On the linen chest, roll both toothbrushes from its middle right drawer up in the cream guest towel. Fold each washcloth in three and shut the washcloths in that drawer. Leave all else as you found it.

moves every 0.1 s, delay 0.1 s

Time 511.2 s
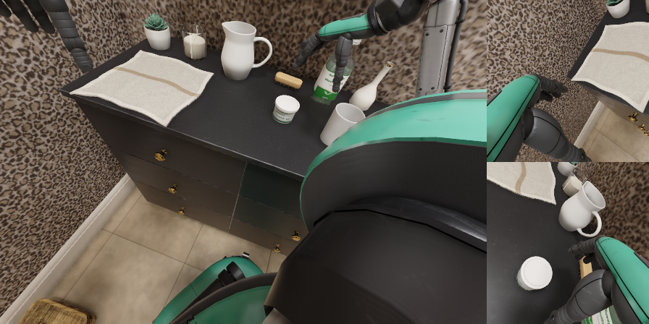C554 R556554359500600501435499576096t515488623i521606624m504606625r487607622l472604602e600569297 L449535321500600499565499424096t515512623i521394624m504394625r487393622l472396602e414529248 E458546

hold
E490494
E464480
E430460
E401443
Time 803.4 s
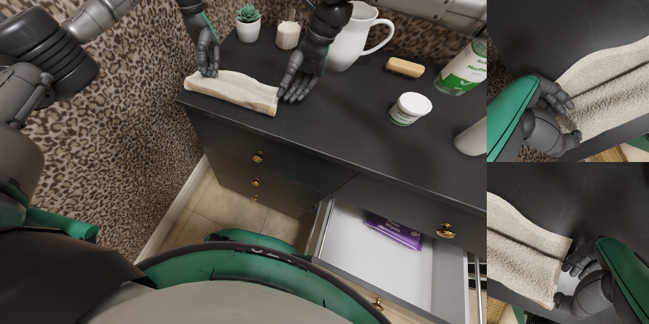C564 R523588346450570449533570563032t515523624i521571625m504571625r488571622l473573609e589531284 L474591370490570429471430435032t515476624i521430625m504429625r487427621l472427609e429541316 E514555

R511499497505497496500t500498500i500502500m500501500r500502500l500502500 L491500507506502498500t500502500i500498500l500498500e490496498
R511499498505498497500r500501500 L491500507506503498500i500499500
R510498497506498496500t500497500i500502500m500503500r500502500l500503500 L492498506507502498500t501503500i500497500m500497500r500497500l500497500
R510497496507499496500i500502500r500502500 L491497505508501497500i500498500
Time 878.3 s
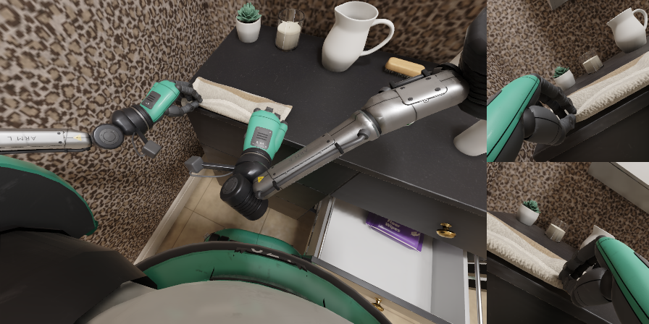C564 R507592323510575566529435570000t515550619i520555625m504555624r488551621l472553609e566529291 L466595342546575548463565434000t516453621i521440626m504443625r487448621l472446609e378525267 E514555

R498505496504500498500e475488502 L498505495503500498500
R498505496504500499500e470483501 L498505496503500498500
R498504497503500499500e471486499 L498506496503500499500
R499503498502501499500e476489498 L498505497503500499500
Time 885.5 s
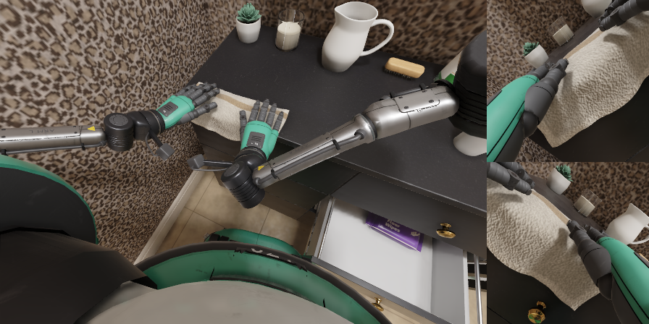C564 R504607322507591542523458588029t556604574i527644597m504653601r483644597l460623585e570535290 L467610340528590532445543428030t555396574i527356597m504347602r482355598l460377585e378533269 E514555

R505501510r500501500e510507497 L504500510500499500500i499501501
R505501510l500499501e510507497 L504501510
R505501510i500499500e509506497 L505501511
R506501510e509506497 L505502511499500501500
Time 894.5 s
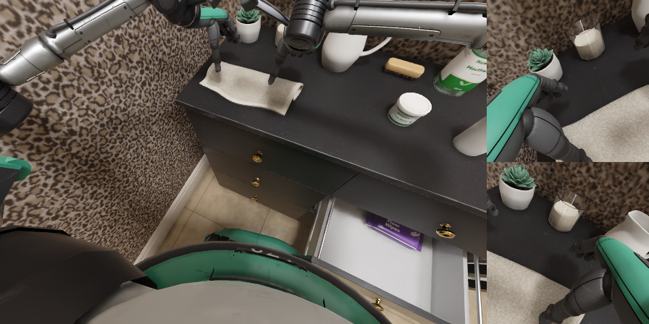C564 R523580362484597518543491590096t521492624i521607624m504609625r488610620l471608600e591526283 L489583379524597498456509411096t516512623i522394624m504394626r488393622l472396603e403546301 E514555

R501502499499499501500 L499502500499501501500t500495502i499503501m500501500
R501504499498498500500t497502501i500497501m500496500r500496500l501497502 L499504500499502501500t499497501i500502501m500502500r500502500l500501501
R501507499498498500500m500497500 L499507501499503502500i500502501m500503500r500503500
R501509499497497500500i500498500r500497500 L499509501498503502500t499497501i500505501m500502500r500502500l500502501
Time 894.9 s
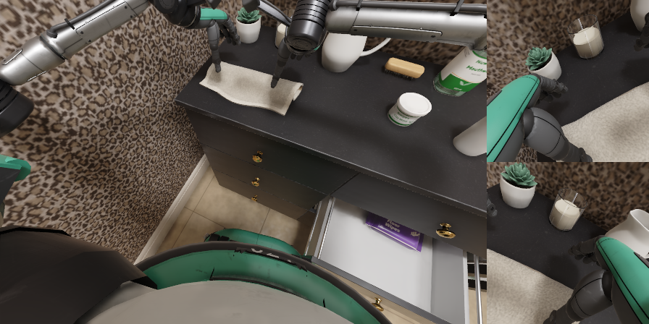C564 R523581362484597516541492591096t515489623i521604625m504605625r488605621l472604603e592526282 L489584379523597497455508411096t516509624i521396625m504395626r488395622l472398604e403546302 E514555

R502511499496496500500t500503501i500499500m500499500r500496500l500497502 L499511500497504503500m500504499r500504500
R502513499496495500500t500507502i500499500m500497500r500495500l500496502 L498513501498505503500t500496501i500499500m499500500r500505500l500503502
R502514499496495500500t500502500i500503499r500498500l500499501 L499513500498505503500t500487502i500503501m500503500
R501513499497496499500t500503500i500502499m500494501r500497500l500498501 L499514500499504504500t500498499i500504499m500505500l500501500
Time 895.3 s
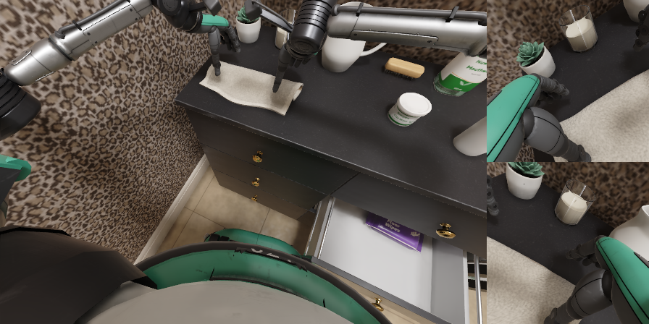C564 R524586361483598510536497593091t515493625i521597627m504602625r488600621l472600605e592528282 L488588379519598493449504414092t515506625i521400626m504399625r488400622l472400605e405547303 E514555

R501513499498497498500t500501499i500503498m500495500l500498501 L499513500500503503500t500500499i500504500m500505500r500502500l500502501
R500514499499497498500t500503500m500496500r500497500l500497501 L499513500501503503500t500503498i500501499m500504500r500503500e501500501
R500512499499497498500i500504498 L499512500501502502500t500497500i500501500
R500510499499498498500t500502500m500499500r500498500e497500502 L500510500501502502500t500491501i500504501m500503500r500506500l500503501
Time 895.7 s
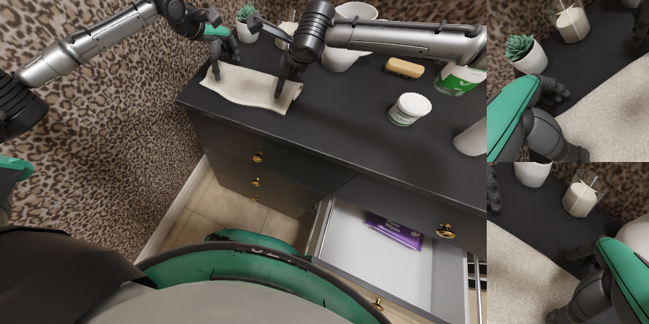C564 R524592361485599506531499595084t515497624i521595627m504596625r488597621l472596606e592531282 L488594379514599491445501417084t515502625i521404626m504403625r488403622l472404606e407548303 E514555

R500507499499499498500i500508498r500498500l499502499 L500508500t500501500i500501500m500501500r500501500l500501500
R500505500500499499500t500510501i500503499m500497500l499502499 L500506500501501501500t500503500
R500503500t500500499i500503499m500499500r499500500l499503499 Lt500505499l500499500
Rt500499499i500499499r500501500 L500503499l500499500
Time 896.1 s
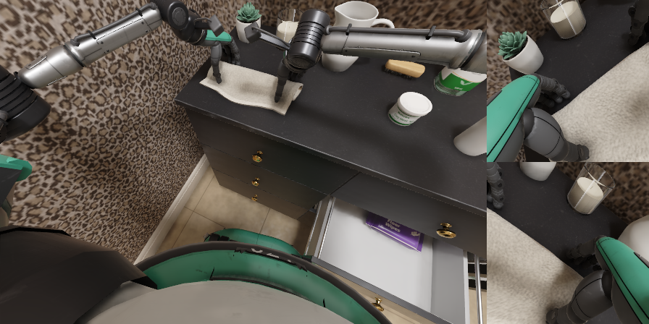C564 R524595361487599504529499596082t515500625i521600626m504595625r488595621l473592608e591531283 L487597379512599492443501418079t515499625i521406626m504405625r488406622l472405607e407549304 E514555

Ri500498499
Rt500498500i500497499 Lt499502500
Rt500504501i501500500m500499500r500498500l500499500 Lt500498500i500501500m500502500r500502500l501502501
Rt500510501i500499501m500497500r500495500l500497501 Lt500496500m500501500r500505500l501504502
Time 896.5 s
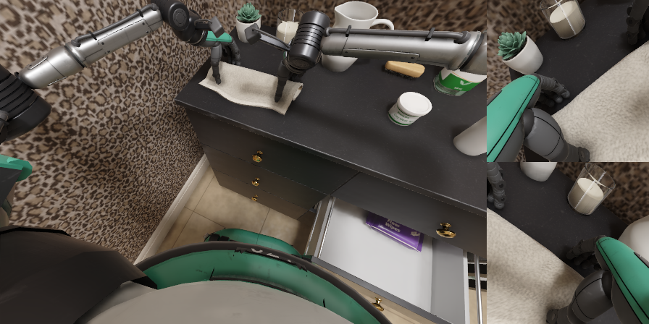C564 R524595361487599505529499596081t515499624i521596625m504595625r488596621l472596607e591531283 L488597379512599492443501418082t515502624i521405626m504405625r488405622l472404607e407549304 E514555

R500501500499500500500t500514500i500496501m500496500 Lt500490501i500504500m500503500
Rt500516500i500493501m500495500 Lt500482501i500507501m500505500r500504500l500503501
Rt500495499i500497499m500499500r500501500l501500500 Lt500483500i500507500m500505500l500502501
R501502501t499489500 Lt499502499i500498499m499500500r500497500l500498499
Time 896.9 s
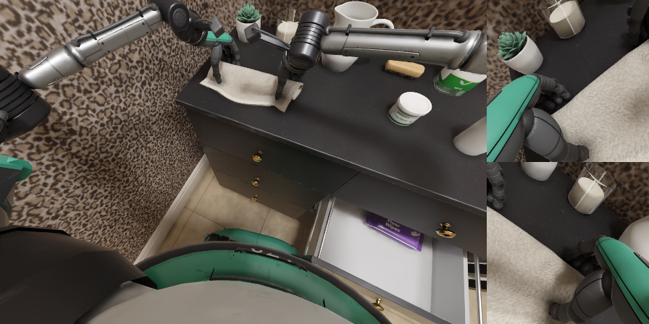C564 R524595361487599504529500596066t515511625i521593626m504591625r488591621l472593608e591531283 L487597379512599492443500418073t516496625i521409626m504408625r488410622l473408608e407549304 E514555

Rt499489499i500498499m500499500r500499500l501498501 Lt499506499i500497499m500501500r500499500l500499500
Rt499494500l500498501 Li500499500m500501500
Rt500499500m499498501r500497500l500496501 L500503500t499501500i500503500m500502500r500502500l500502500
R500501500t500503500i500499500m499499500r500494500l500495501 Lt500496500i500502500m500501500r500506500l500505501
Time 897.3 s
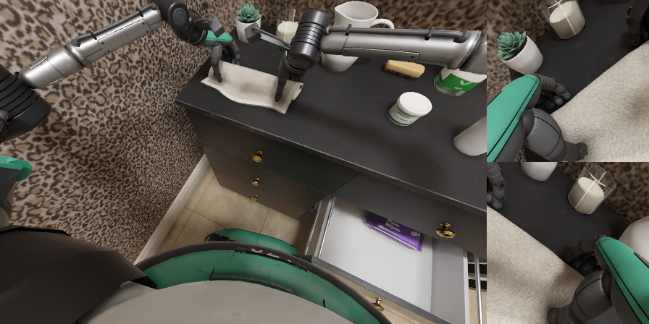C564 R524595361487599504529500596074t515501624i521590625m505590625r488591621l473592608e591531283 L488597379512599492443500418070t515494624i521410625m504410625r488409622l473409608e407549304 E514555

Rt500511500i500495500m500498500r500494500l500496500 L500503499t500491500i500503500m500502500
R500502500t501519500i500491500m500496500 Lt500488500i500504500m500503500r500505500
Rt501523499i500488500m500493500r500497500l500498500 Lt500500501i500501500r500499500l500498500
Rt500498500i500502500m500499501r500503500l500500501 Lt500504500
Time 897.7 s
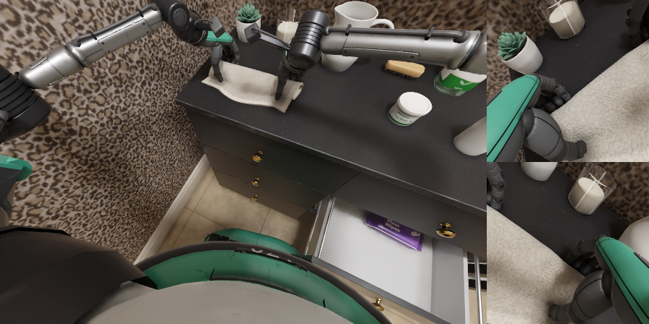C564 R524595361487599504529500596062t515509624i521585625m504588625r488585621l473586609e591531283 L488597379512599492443500418062t515490624i521414625m504412625r488415622l473413609e407549304 E514555

Rt499489500l500503500 Lt500506500
Rt499484500l500503500 Lt499506500
Rt499489499 Lr500499500
Rt499493499m500503500 Lt499504500
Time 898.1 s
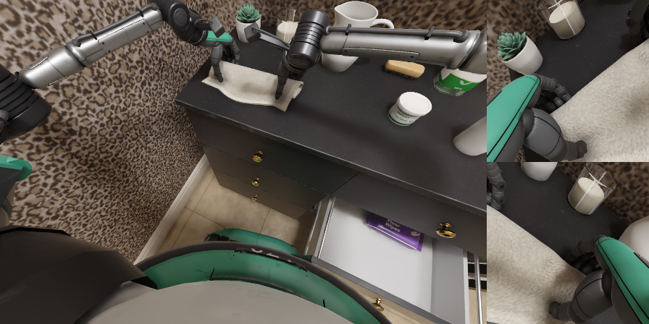C564 R524595361487599504529500596063t515508624i521586625m504585625r488587621l473589609e591531283 L488597379512599492443500418064t515492624i521413625m504413625r488413622l473411609e407549304 E514555

Rt499500500i500498500m500500501r500497500l500498500 Lt499500500i500502500m500502500r500502500l500501500
R500502501t500505500m500499500r500493500l500494500 L500503500t500496500m500501500r500506500l500506500
Rt501513501i500495500m500498500r500493500l500494500 Lt500499500m500501500r500501500l500502500
Rt501520500i500491500m500495500l500496500 Lt500497500i500502500m500501500r500503500l500503500
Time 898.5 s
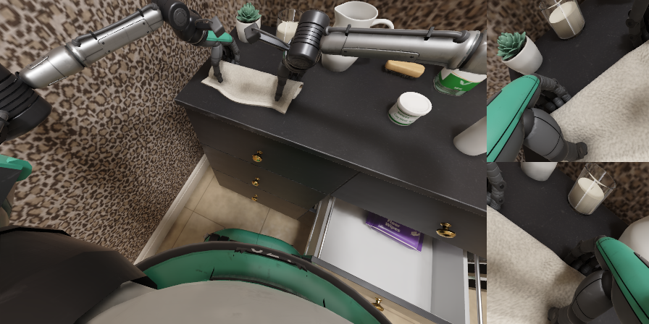C564 R524595361487599504529499596066t515504624i521585625m504584625r488584621l473586610e591531283 L488597379512599492443500418064t515493624i521415625m504414625r488415622l473414610e407549304 E514555

Rt501518499i500491500m500494500r500496500l500497500 Lt500490500i500505500m500503500r500504500l500503500
Ri500493500m500493500r500495500l500495500 Lt501483499i500508500m500505500
R500502501t500504500i500495500m500494500r500492500l500492500 Lt501477497i500511499m500507499r500504500l500503500
Rt499500500m500494500r500492500l500492500 Li500510499m500507499r500505500l500504500
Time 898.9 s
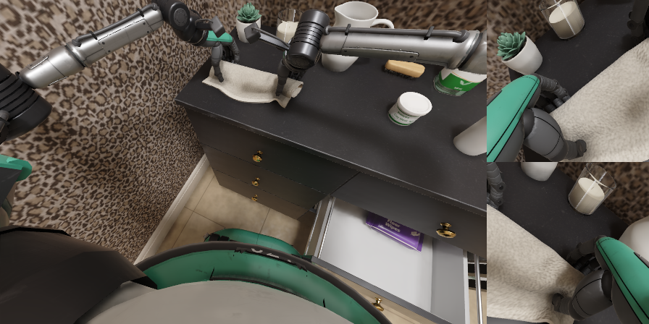C564 R524595361487599504529500596040t516522624i521576625m504579625r488578621l473580609e591531283 L488597379512599492443500418054t515487624i521420625m504417625r488420622l473418610e407549304 E514555

Rt499499500r500493500l500494500 Lt500496500i500505500m500506500r500508500l500507500
Rt499499500i500498500m500496500l500496500 L500502500t499506502i500501501r500508500l500508500
Rr500497500l500497500 Lm500503501r500507500l500507500
Rt499499500 Lt499505501i500501500m500503500l500505500
